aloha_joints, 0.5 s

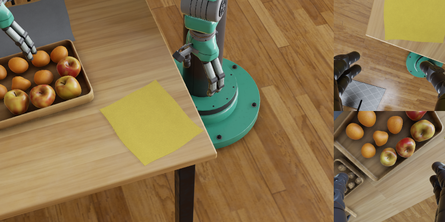R joints 3 17 10 9 -13 31 -105, 706 -433 233, 0 0 -100, 9 100 0, 126, tips 0 -75 146, 12 74 147, -12 74 147. L joints -9 15 -2 13 3 28 58, 701 82 218, 0 0 -100, -69 -72 0, 94, tips 0 58 146, 12 -53 147, -12 -53 147. Camera 1632 198 1259, -61 -13 -78, -19 98 -2
[-0.152, 0.257, -0.035, 0.226, 0.047, 0.489, 1.007, 0.75, 0.000, 0.058, 0.146, 0.012, -0.053, 0.147, -0.012, -0.053, 0.147, 0.054, 0.289, 0.175, 0.150, -0.225, 0.547, -1.827, 1.00, 0.000, -0.075, 0.146, 0.012, 0.074, 0.147, -0.012, 0.074, 0.147]

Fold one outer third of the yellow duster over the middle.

[-0.295, 0.267, -0.054, 0.264, 0.082, 0.427, 0.349, 0.52, 0.000, 0.044, 0.146, 0.012, -0.039, 0.147, -0.012, -0.039, 0.147, 0.054, 0.289, 0.176, 0.151, -0.225, 0.546, -1.827, 1.00, 0.000, -0.075, 0.146, 0.012, 0.074, 0.147, -0.012, 0.074, 0.147]
